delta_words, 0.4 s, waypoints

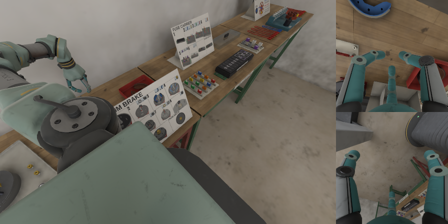R 524 217 -147, 0 100 0, -67 0 74, 142, tips 0 -82 147, 71 41 147, -71 41 147. L -462 527 542, -2 100 1, -1 -1 100, 36, tips 0 26 147, 23 -13 146, -23 -13 147. Base. Head 48 54. Camera 675, 0 81 59, 100 0 0

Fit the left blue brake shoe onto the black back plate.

R right 0i500500500m500500500 L left 128 near 15 tipaway 1 cw 18 tipleft 1 close 1t500501500i500500500m500500500 B500500500
